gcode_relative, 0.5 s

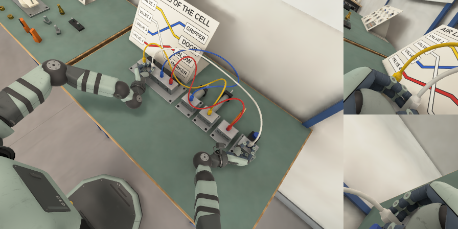R 687 -345 68, 100 1 -4, 0 -100 -9, 10, tips 14 27 104, 21 49 106, 5 51 104, -8 37 46. L 687 198 69, 99 -8 -10, -7 -100 4, 11, tips 13 -27 104, 20 -50 105, 5 -50 105, -9 -36 47. Base. Camera 292 -237 738, 37 26 -89, 68 -73 7

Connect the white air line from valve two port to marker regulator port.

T1 G91 G1 X0.3 Y0.1 Z-2.4 A0.2 B3.9 C0.1 S0.5
T1 M100 (thumb) 1.3 15.6 -12.7
T1 M100 (index) -1.9 -8.7 -4.9
T1 M100 (middle) -0.7 -9.5 -5.2
T1 M100 (ring) 0.0 -1.0 1.1
T2 G91 G1 X-1.1 Y-0.8 Z-2.6 A0.0 B0.6 C0.2 S0.0
T2 M100 (thumb) 2.5 -14.5 -11.0
T2 M100 (index) -1.3 8.5 -4.0
T2 M100 (middle) -0.4 8.6 -5.1
